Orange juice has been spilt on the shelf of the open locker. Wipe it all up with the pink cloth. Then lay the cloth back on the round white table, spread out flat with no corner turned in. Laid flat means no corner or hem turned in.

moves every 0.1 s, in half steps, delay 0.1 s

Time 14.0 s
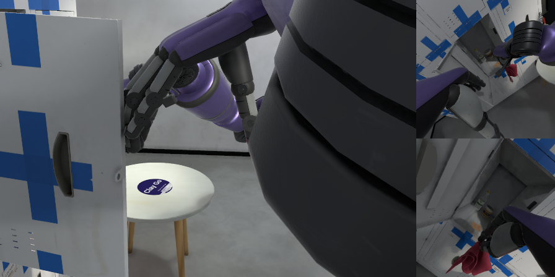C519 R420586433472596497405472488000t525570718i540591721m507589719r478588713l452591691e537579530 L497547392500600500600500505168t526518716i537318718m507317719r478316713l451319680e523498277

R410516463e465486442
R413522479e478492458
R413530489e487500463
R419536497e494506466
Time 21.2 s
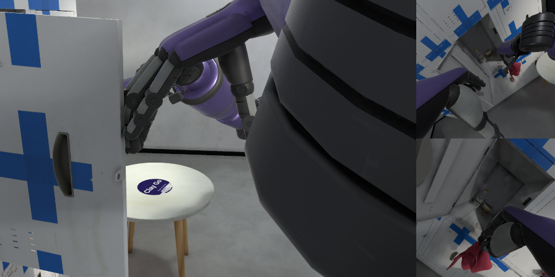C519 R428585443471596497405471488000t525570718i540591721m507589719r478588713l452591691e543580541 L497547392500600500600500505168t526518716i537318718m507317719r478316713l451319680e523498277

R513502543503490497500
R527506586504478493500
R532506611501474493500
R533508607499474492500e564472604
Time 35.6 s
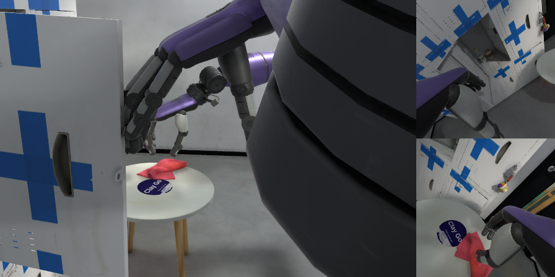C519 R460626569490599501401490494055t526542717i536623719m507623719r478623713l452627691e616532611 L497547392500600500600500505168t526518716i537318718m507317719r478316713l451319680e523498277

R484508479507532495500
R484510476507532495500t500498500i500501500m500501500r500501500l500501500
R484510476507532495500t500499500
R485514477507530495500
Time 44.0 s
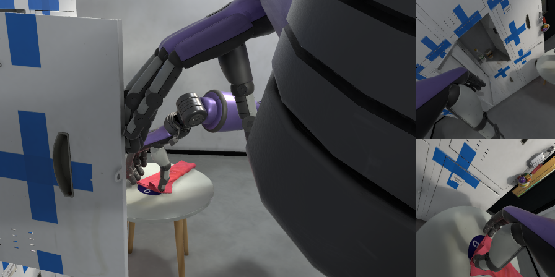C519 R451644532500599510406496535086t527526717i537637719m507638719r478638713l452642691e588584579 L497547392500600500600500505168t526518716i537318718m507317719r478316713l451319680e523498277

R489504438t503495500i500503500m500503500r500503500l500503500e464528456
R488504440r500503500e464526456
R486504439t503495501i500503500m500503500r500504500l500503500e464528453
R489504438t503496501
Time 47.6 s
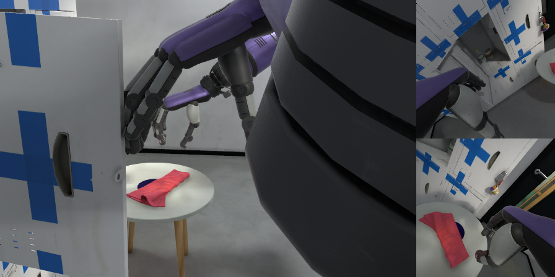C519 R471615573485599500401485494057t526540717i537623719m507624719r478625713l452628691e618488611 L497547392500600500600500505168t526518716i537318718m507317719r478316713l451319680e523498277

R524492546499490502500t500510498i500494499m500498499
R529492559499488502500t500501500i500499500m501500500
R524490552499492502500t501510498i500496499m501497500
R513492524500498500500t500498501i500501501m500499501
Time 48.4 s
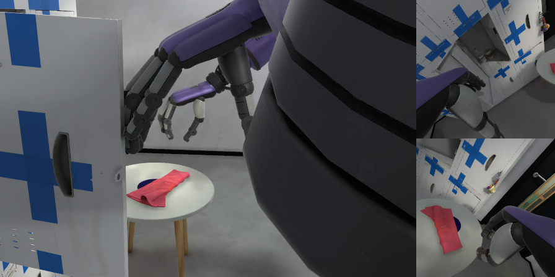C519 R475614585483598497403483486039t527552716i537615719m507620719r478621713l452625691e616472606 L497547392500600500600500505168t526518716i537318718m507317719r478316713l451319680e523498277

R496504483503492500500m500505501
R491510474504488498500t500494500i500505500l500503500
R489510470504486498500
R490508468503484500500
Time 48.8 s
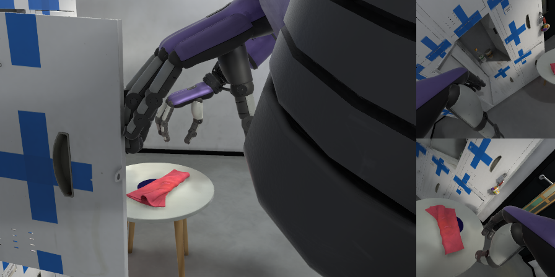C519 R473616580485599498404485478059t526540718i537624719m507624720r478626713l452629691e606466602 L497547392500600500600500505168t526518716i537318718m507317719r478316713l451319680e523498277

R485510461502480501500t500495500i500505500m500505499r500504500l500505500e419494475
R479514453503476500500e419502475
R479518448506474500500m500504500r500504500e415508473
R475520440506472500500t500494500i500505500m500505500r500506500l500505500e411514469
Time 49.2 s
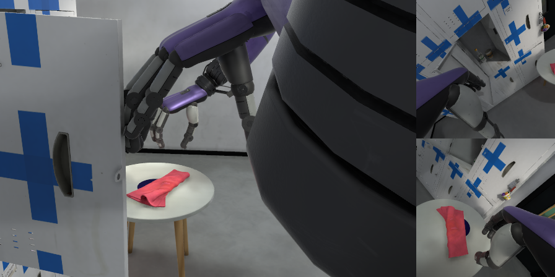C519 R469620571488599499409489460068t526535718i537629719m507629719r478630713l452634691e589461595 L497547392500600500600500505168t526518716i537318718m507317719r478316713l451319680e523498277

R472520434504468501500e406520465
R470522430504466501500t500492500i500508500m500508500r500507500l500508500e398518456
R470522430506466500500t500496500i500503500m500504500r500503500l500504500e398520450
R470522430506466500500t500492500i500508500m500508500r500508500l500508500e399524446
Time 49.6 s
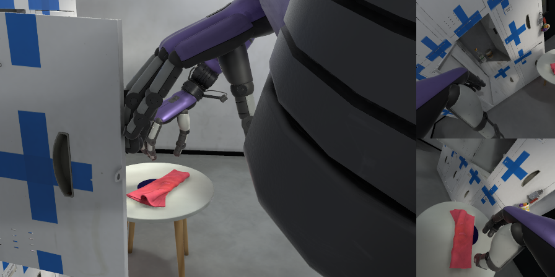C519 R462625557491600501422494438083t526527718i537637719m507637719r478637713l452642691e570461584 L497547392500600500600500505168t526518716i537318718m507317719r478316713l451319680e523498277

R472524431504468501500t501496500i500504500m500503500r500504500l500503500e403530444
R475530437504472501500t501492500i500508500m500508500r500508500l500507500e415536449
R480536449504476501500
R489546470500486503500
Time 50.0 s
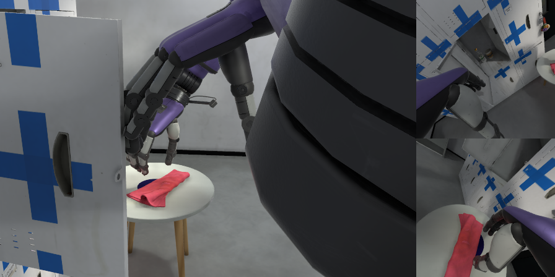C519 R457632544493600504438499421100t527519718i537645719m507645719r478646713l452650691e552463572 L497547392500600500600500505168t526518716i537318718m507317719r478316713l451319680e523498277

R496554489499496504500t500498500
R503550500
R504536498
R515518489
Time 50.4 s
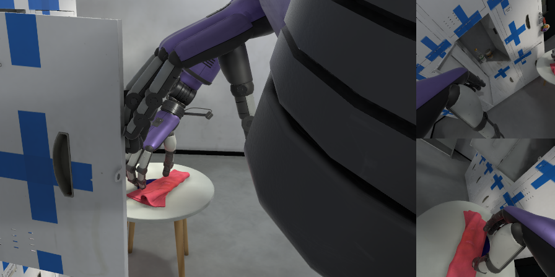C519 R456643542493600504440499420103t526517718i537646719m507646719r478647713l452651691e549473573 L497547392500600500600500505168t526518716i537318718m507317719r478316713l451319680e523498277

R530508483
R543504471
R548504468
R553504466t504501500
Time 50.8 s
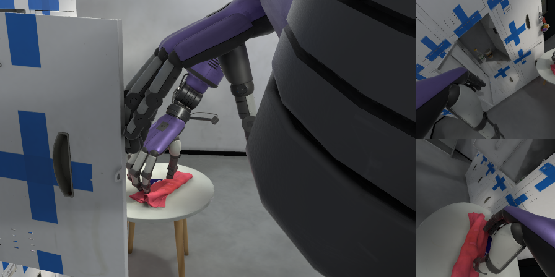C519 R463644536492600505440499420103t523517717i537646719m507646719r478647713l452651691e554472578 L497547392500600500600500505168t526518716i537318718m507317719r478316713l451319680e523498277

R551504467t504501501
R553504469t505501501
R553504466
R553504466i500501500
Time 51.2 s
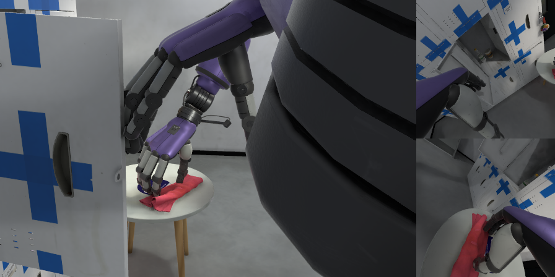C519 R473644529491599505440499420103t524517718i537646719m507646719r478647713l452651691e562473584 L497547392500600500600500505168t526518716i537318718m507317719r478316713l451319680e523498277

R551504467t505501500
R551504467t506501500
R551504467
R553504466
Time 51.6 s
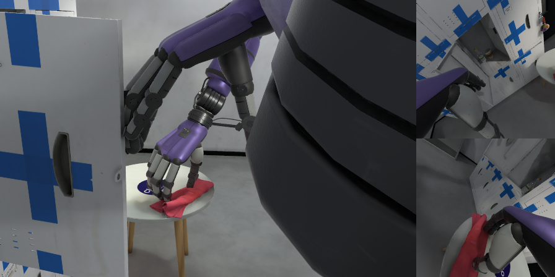C519 R483644522491599505440499420102t526518718i537647719m507646719r478647713l452651691e569475590 L497547392500600500600500505168t526518716i537318718m507317719r478316713l451319680e523498277

R553504466
R551504467
R547504472t504500500
R530504483
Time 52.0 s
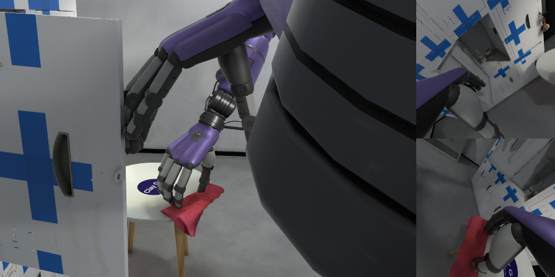C519 R493644515491599505440499420102t527518718i537647719m507646719r478647713l452651691e576480595 L497547392500600500600500505168t526518716i537318718m507317719r478316713l451319680e523498277

R514504496
Ri500499500
hold
Rt503500501
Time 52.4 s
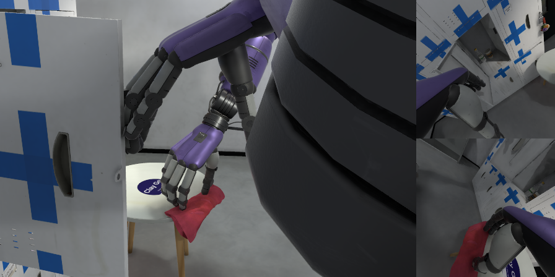C519 R494644514492600505440499420102t527518717i537646719m507646719r478647713l452651691e576480596 L497547392500600500600500505168t526518716i537318718m507317719r478316713l451319680e523498277

R504504501
hold
hold
Rt503500500
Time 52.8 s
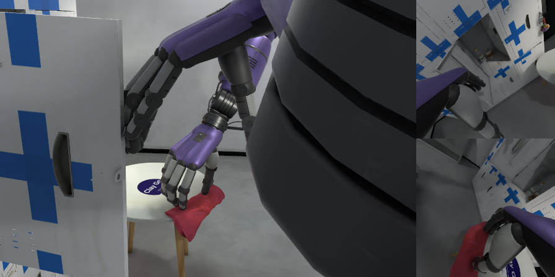C519 R494644514492600505440499420102t527518718i537646719m507646719r478647713l452651691e575479595 L497547392500600500600500505168t526518716i537318718m507317719r478316713l451319680e523498277

hold
hold
Rt502500500
hold
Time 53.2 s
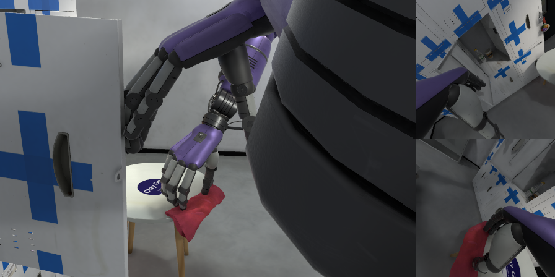C519 R494644514492600504440499420102t527517718i537646719m507646719r478647713l452651691e575479595 L497547392500600500600500505168t526518716i537318718m507317719r478316713l451319680e523498277

hold
hold
hold
hold
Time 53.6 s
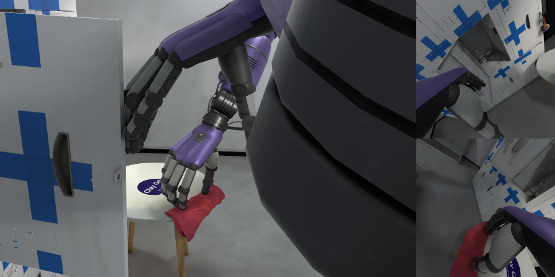C519 R494644514492600504440499420103t527517718i537646719m507646719r478647713l452651691e575479595 L497547392500600500600500505168t526518716i537318718m507317719r478316713l451319680e523498277

hold
hold
Rt502500500
hold
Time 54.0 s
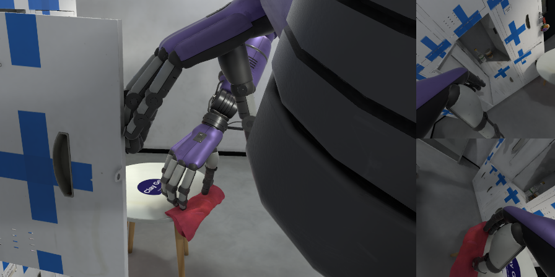C519 R494644514492600504440499420103t527517718i537646719m507646719r478647713l452651691e575479595 L497547392500600500600500505168t526518716i537318718m507317719r478316713l451319680e523498277

R503504503
R490504512t501500500
R475504523
R465504528
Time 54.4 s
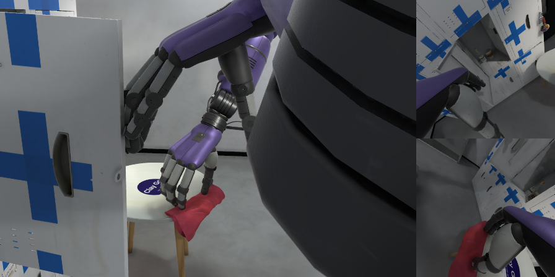C519 R491644516492600504440499420103t529517718i537646719m507646719r478647713l452651691e574478594 L497547392500600500600500505168t526518716i537318718m507317719r478316713l451319680e523498277

R463506529
R461506530t497500500
R464504530
R478506520t496501500
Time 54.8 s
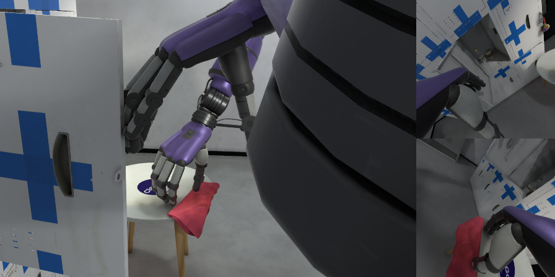C519 R483644521493600504439499421103t529517717i537646719m507646719r478647713l452651691e567474588 L497547392500600500600500505168t526518716i537318718m507317719r478316713l451319680e523498277

R492504509t496501501
Rt496501501
hold
Rt497501500
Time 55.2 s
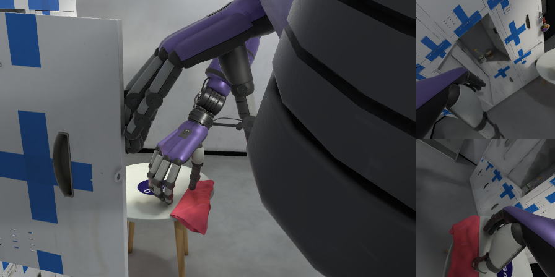C519 R482644522493600504439499421103t526517718i537646719m507646719r478647713l452651691e566474588 L497547392500600500600500505168t526518716i537318718m507317719r478316713l451319680e523498277

hold
hold
hold
Rt498501499
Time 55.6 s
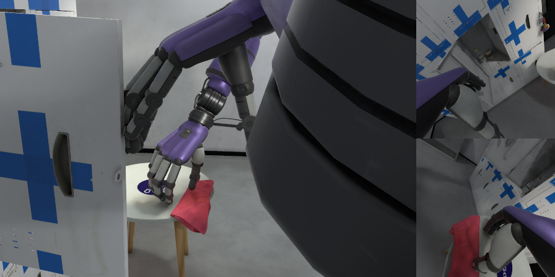C519 R482644522493600504439499421103t526517718i537646719m507646719r478647713l452651691e567474588 L497547392500600500600500505168t526518716i537318718m507317719r478316713l451319680e523498277

hold
Rt498502499
hold
Rt499502500
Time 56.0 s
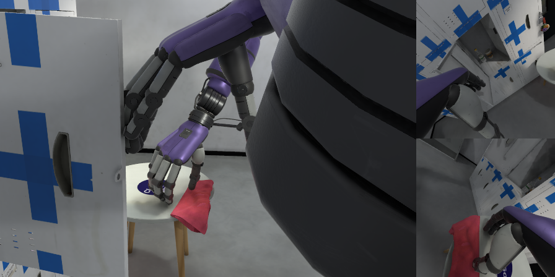C519 R482644522492600504439499421103t525517717i537646719m507646719r478647713l452651691e567474588 L497547392500600500600500505168t526518716i537318718m507317719r478316713l451319680e523498277

hold
hold
R479502519495508503500t500504501i500498500m500499500r500498500
R457500532492520506500t501505500r500494500l500494500
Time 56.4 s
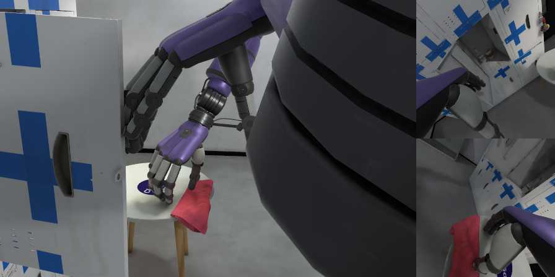C519 R480644523492600504437498422102t526518717i537645719m507646719r478646713l452651691e567475589 L497547392500600500600500505168t526518716i537318718m507317719r478316713l451319680e523498277

R448500540489524507500t501516500i500493500m500496500
R448500540491524508500t500505500i500495500m500493500r500495500
R448500537491522511500t499504500i500495500m500495500r500495500l500497500
R451502537492522512500t499502500i500495500m500495500r500495500l500496500
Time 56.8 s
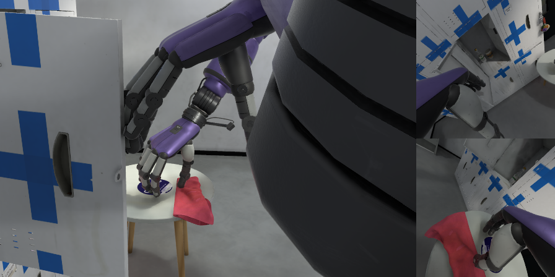C519 R469643530491600500424493435088t528526717i537639719m507640719r478639713l452644691e571481593 L497547392500600500600500505168t526518716i537318718m507317719r478316713l451319680e523498277

R452502538491524513500i500495500m500495500r500495500
R453502536491524513500t498507500i500495500m500492500r500495500l500493500
R453502536491522513500t498503500i500495500m500495500r500495500l500496500
R453502536491522513500t498507500i500495500m500495500r500494500l500494500
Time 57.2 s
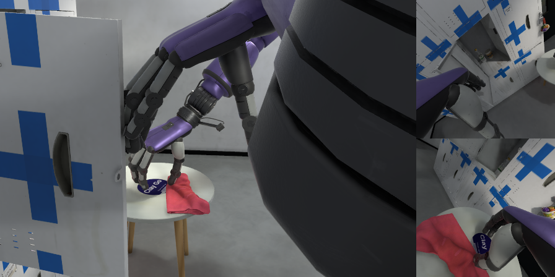C519 R458642537488599498414488451076t528530717i537632719m507632719r478632713l452637691e576492598 L497547392500600500600500505168t526518716i537318718m507317719r478316713l451319680e523498276

R456504533490522515500t498508500i500495500m500495500r500494500
R456504536491524516500t498510500i500495500r500494500l500493500e536610525
R455504538491524516500t498509500i500495500m500495500r500495500l500496500
R456504533491522516500t498502500i500495500m500496500r500495500l500496500e513586509
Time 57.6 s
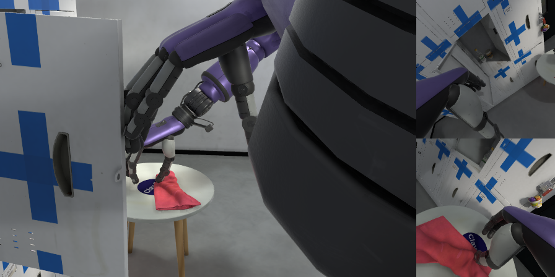C519 R447642544483598496407483468060t528540717i536626719m507626719r478624713l452630691e581504602 L497547392500600500600500505168t526518716i537318718m507317719r478316713l451319680e523498276

R457504532494518513500t499502500i500495500m500496500l500496500e497564500
R453504528495514512500i500496500m500496500l500496500e481548492
R449506523t498501501l500497500e459530481
R448504521t498501501m500498500e448522474
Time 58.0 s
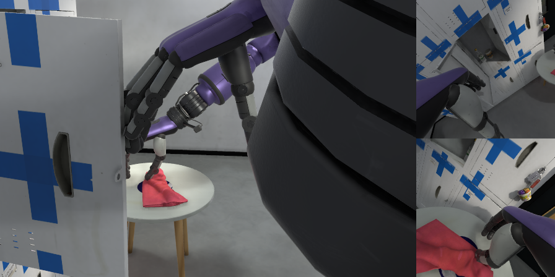C519 R437642549479598494405479478052t528542717i536620719m507621719r478621713l452625691e577507600 L497547392500600500600500505168t526518716i537318718m507317719r478316713l451319680e523498277

R450506518t499503500i500496500m500499500r500494500l500493500e451522474
R452506520t499508499i500493499m500497500e457532477
R473506511t498500500i500501500m500500501r500501500l500501500e473534485
R489502504502502507500t497496501m500501500e487538494
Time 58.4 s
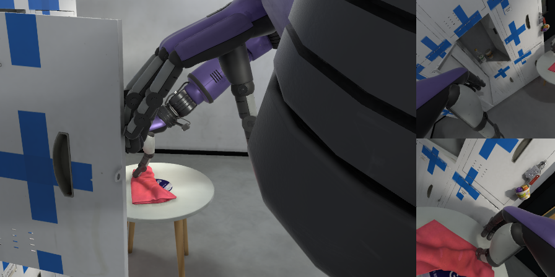C519 R428642553479598493405478478042t528549717i536616719m507619719r478617713l452620691e569505596 L497547392500600500600500505168t526518716i537318718m507317719r478316713l451319680e523498277

Rt498493501m500501500e496536499
Rt498494501
hold
R503502503t498495501
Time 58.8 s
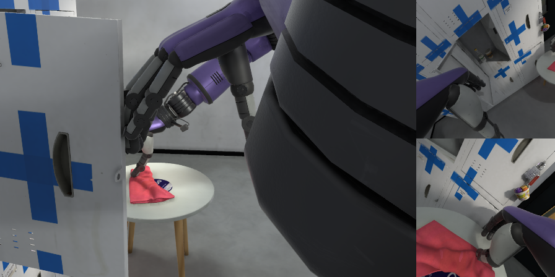C519 R427642552477597494405477479048t527545717i536620719m507620719r478620713l452624691e570507597 L497547392500600500600500505168t526518716i537318718m507317719r478316713l451319680e523498277

R506482505t498495501
R509458511t498495501
R516442521
R525442532500498500500t501502500
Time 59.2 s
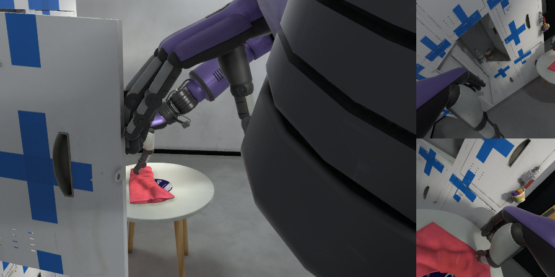C519 R429634555476597495406475479053t525541718i536620719m507620719r478621713l452624691e574502599 L497547392500600500600500505168t526518716i537318718m507317719r478316713l451319680e523498277

R527452539500494497500
R526460546500488497500
R526464553501482496500t501502499
R526474562501474493500
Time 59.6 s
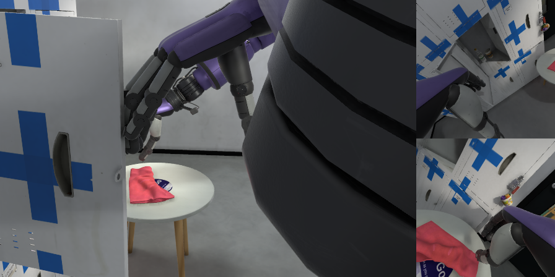C519 R434625563475597493408474471050t526543718i536620719m507620719r478621713l452624691e580492601 L497547392500600500600500505168t526518716i537318718m507317719r478316713l451319680e523498277

R523480569501466493500
R523484572501464493500
R526486572504464493500
R526486569504466493500
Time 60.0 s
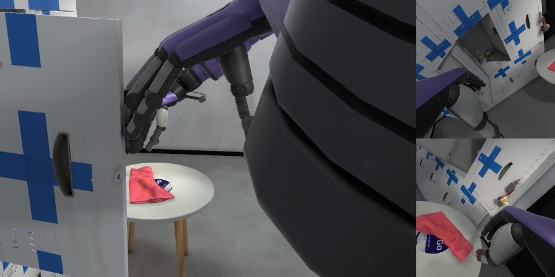C519 R439622577478597487420475446050t527544717i536620719m507620719r478621713l452624691e576487597 L497547392500600500600500505168t526518716i537318718m507317719r478316713l451319680e523498277

R524486568504466493500e418516457
R521488568504466493500
R519486564504468493500
R518492541504480493500
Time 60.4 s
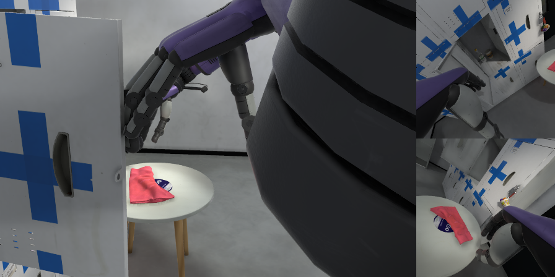C519 R444619591484597482437476426050t527544717i536620719m507620719r478621713l452624691e566493592 L497547392500600500600500505168t526518716i537318718m507317719r478316713l451319680e523498277

hold
R503498500
hold
R504498501504500498500
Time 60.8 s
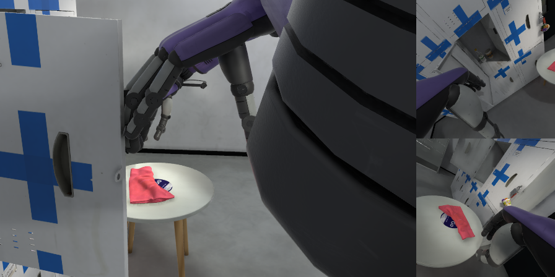C519 R445619593487598483438478424050t527544717i536620719m507620719r478621713l452624691e563493591 L497547392500600500600500505168t526518716i537318718m507317719r478316713l451319680e523498277

hold
R504498485501504498500
R508502454503514497500e509484502 Le500514494
R511508425504520495500
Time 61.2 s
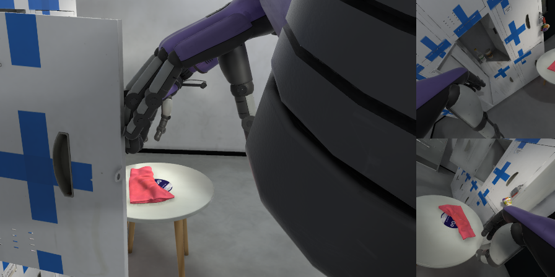C519 R445620589488598485434481427050t527544717i536620719m507620719r478621713l452624691e566490592 L497547392500600500600500505168t526518716i537318718m507317719r478316713l451319680e523498277

R515508408505524497500
R514508397505526497500
R517510391505526497500
R516512388504526495500
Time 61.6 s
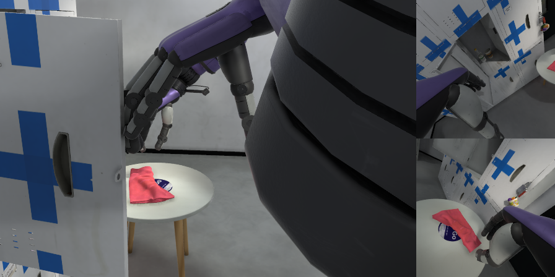C519 R448623568490599492420487442050t527544717i536620719m507620719r478621713l452624691e572477592 L497547392500600500600500505168t526518716i537318718m507317719r478316713l451319680e523498277

R518514389504526495500
R516514388504526495500
R518514389502524494500
R516514388501524496500
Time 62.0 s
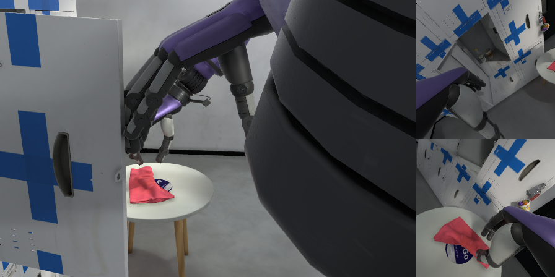C519 R451627545493600499408493461050t527544717i536620719m507620719r478621713l452624691e568469587 L497547392500600500600500505168t526518716i537318718m507317719r478316713l451319680e523498277

R516516388501524496500
R517518391502524494500m500499500
R513522401502522494500t500502500i500498500e423518448
R512530418501518496500t500500501i501500500e426526451
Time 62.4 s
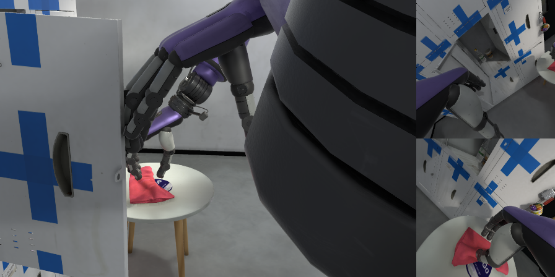C519 R455632523498600504402499482049t527545717i536619719m507619719r478621713l452624691e557469579 L497547392500600500600500505168t526518716i537318718m507317719r478316713l451319680e523498277

R509544450498508499500e442546469
R504556480497500500500t500499500i500501500
R501550498
R500534506
